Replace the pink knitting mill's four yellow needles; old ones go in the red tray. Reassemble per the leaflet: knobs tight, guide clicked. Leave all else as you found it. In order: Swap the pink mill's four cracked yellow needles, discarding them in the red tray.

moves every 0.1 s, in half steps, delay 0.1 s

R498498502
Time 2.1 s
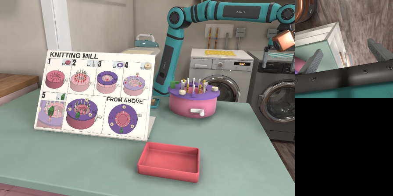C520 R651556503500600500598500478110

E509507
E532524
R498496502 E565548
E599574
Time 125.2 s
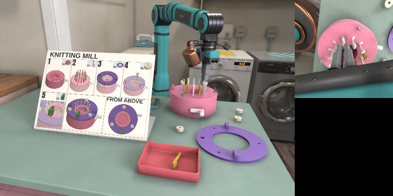C520 R563566486500600500532500405005

R499510502
R499510502
R499510502
R499510502
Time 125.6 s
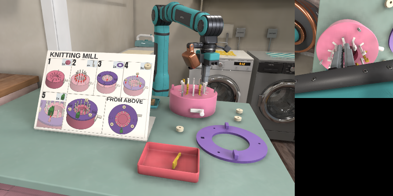C520 R563568486500600500532500405005

R499508502
R499506502
hold
hold
R499498502
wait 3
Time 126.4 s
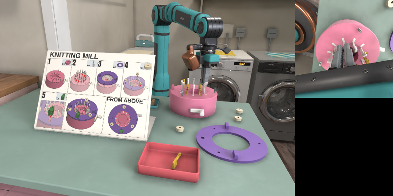C520 R563569486500600500532500405005

R499498502500500500514
R499498502500500500509
hold
hold
R499496502
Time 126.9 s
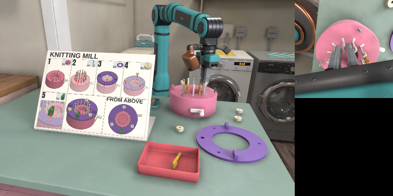C520 R563570486500600500532500405014

R499490502
R499480504
R499464504
R492450499500496500500
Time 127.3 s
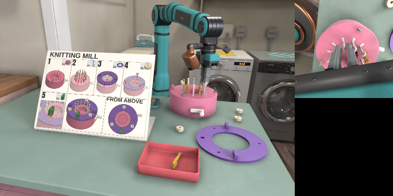C520 R563569486500600500532500405014

R479446489500486500500
R459454473500472500500
R433476456500452500500
R416494446500442500500
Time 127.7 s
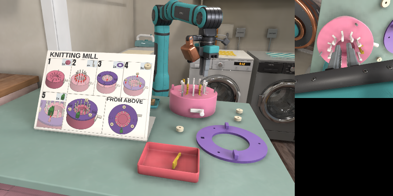C520 R561560485500600500537500407014

R415504448500442500500
R430508458500452500500
R453510472499466502500
R473508485499480501500
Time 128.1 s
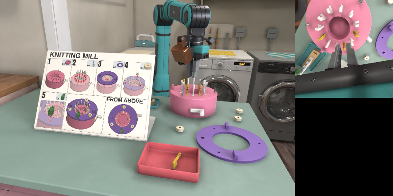C520 R547559475500600501566500425014

hold
hold
hold
R500506503
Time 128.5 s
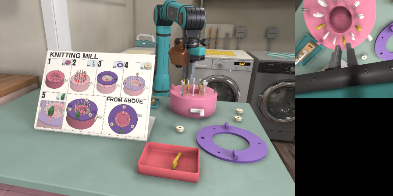C520 R542561472500600500575500434014

R500516503
R500530503
R500538503
R500534503
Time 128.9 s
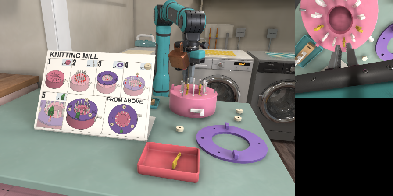C520 R542565472500600500575500434014

R499524501
hold
hold
R500498503
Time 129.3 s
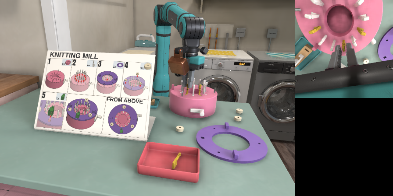C520 R542569472500600500575500434014

R500498503499500499486
hold
hold
hold
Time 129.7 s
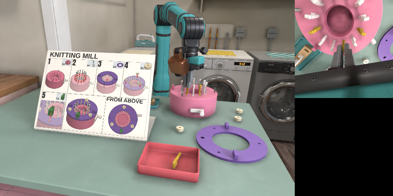C520 R542570472500600500575500434005

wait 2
R500484503
R500470503
R500456503
R499450501
R499436501
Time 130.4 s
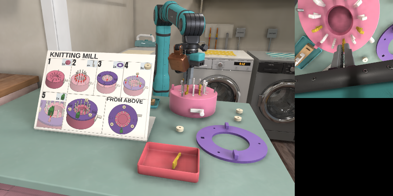C520 R542565472500600500575500434005

R499426501
R499420499
R496426493499500501500
R490452474496498504500
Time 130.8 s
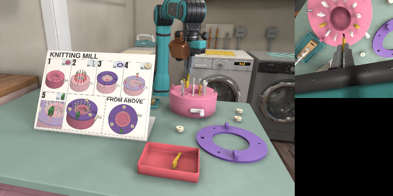C520 R542553472500600500575499434005

R482482452493494507500
R471510422488492511500
R461526396483490514500
R456538378480488517500
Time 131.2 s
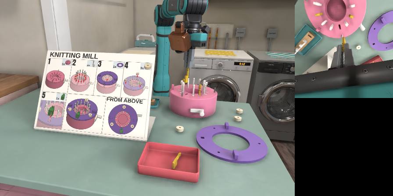C520 R539548464497600496577500436005

R454542370478486518500
R454542366477486516500
R453542366475486516500
R453542364474486516500
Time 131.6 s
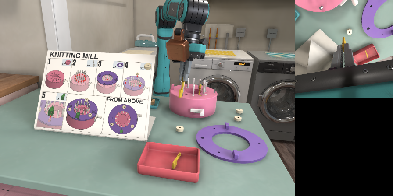C520 R532554443489598485581501442005

R453542365474484515500
R453540364474486514500
R454538366473486514500
R456538366473486513500
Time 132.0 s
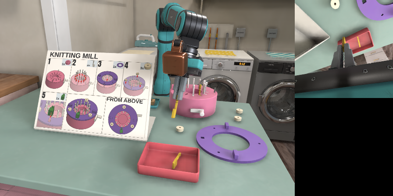C520 R524563418482593469586500449005

R457538371473486513500
R461542385476488510500
R469548408479490508500
R479554441485492507500
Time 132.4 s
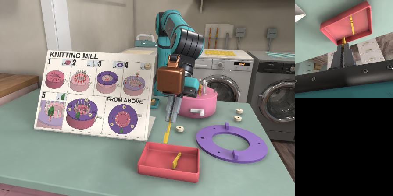C520 R515571390478585452591500458005

R486556469
R493544490
R497532499
hold
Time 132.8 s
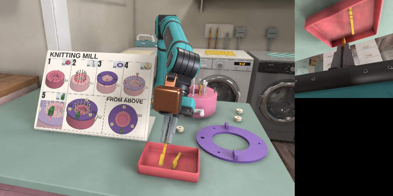C520 R512581382477581447592500461005

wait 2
R499498503
hold
R498498501499500498515
hold
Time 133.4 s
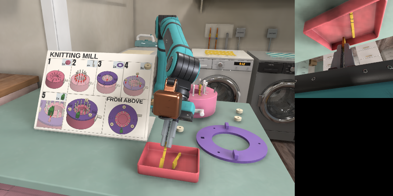C520 R512584382477581446592500461005

hold
hold
R499494503
R499484503
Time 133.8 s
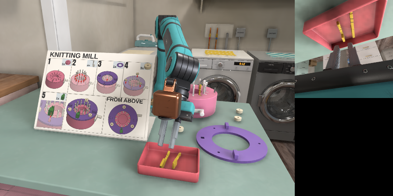C520 R512584382478581446592500461020

R501468506498500501494
R504452524500500500500
R510442550
R518446588502500499500
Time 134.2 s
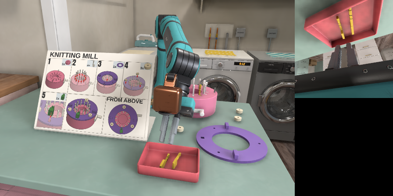C520 R513580383477581446592500461014

R527458619504498498500
R531468641
R535470646506498498500
R537472647
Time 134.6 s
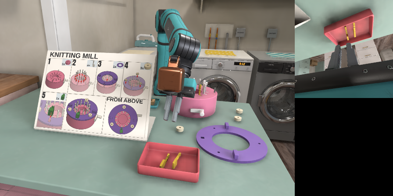C520 R517572402478582447592500462014

R536472645506500498500
R534474646506500498500
R533474649506498498500
R533476649506498498500
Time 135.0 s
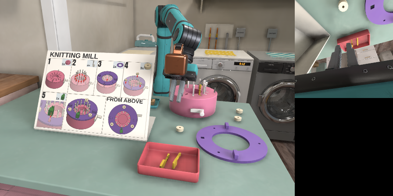C520 R523567426479583448593500462014

R533474646506498498500
R532476640507500497500
R526476630507498497500
R511482610509498496500
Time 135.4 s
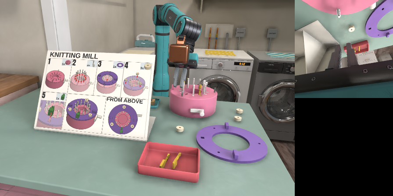C520 R530563456481585451593500463014

R491490587513496495500
R465502565519494493500
R440512555526492490500
R416522561534490489500
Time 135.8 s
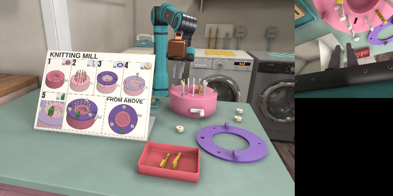C520 R529561473484589457594500465014

R399530569540490488500
R392536574542488488500
R391536572543488489500
R404532564539488491500
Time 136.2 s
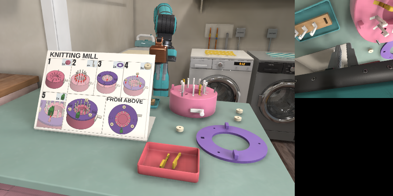C520 R515565483492596474596500471014

R421526552533492493500
R449522535522494497500
R470520521512498499500
R488512511
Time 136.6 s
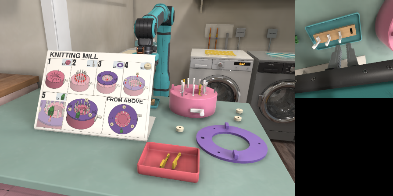C520 R497572495500600498597499478014

hold
hold
hold
hold
R500516500
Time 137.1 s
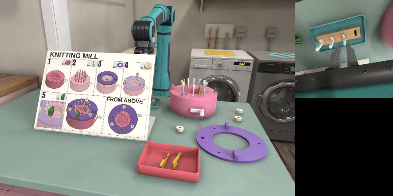C520 R495574496500600500598500478014

R502532500
R500542500
R500536502
R500522502
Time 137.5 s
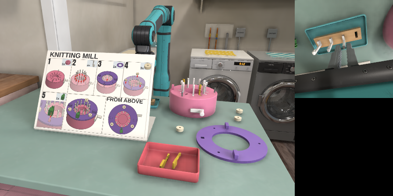C520 R495580495500600500598500478014

R500510502
hold
hold
R500498502500500500486
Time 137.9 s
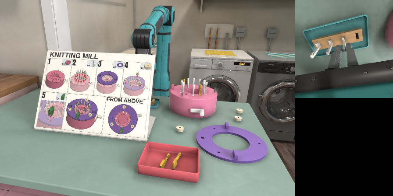C520 R495582496500600500598500478014

hold
hold
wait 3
R500490502
R500482502
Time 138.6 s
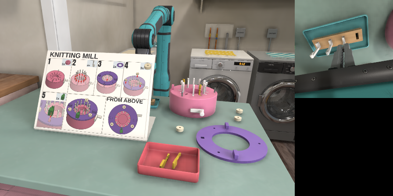C520 R495582496500600500598500478005

R498472502
R498466502500498500500
R502452500500494500500
R510440498500486500500
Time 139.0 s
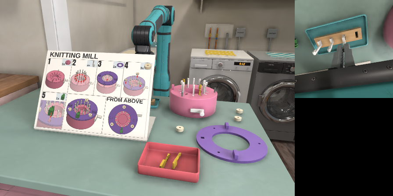C520 R495578496500600500598500478005

R524436489500462500500
R541440480500432500500
R557446473500410500500
R564448470500398498500
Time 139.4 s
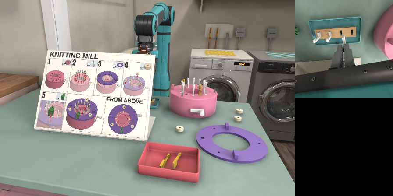C520 R499567494500600500600500501005

R568450468500394498500
R568450468501392498500
R567452469500392500500
R566452469500392500500
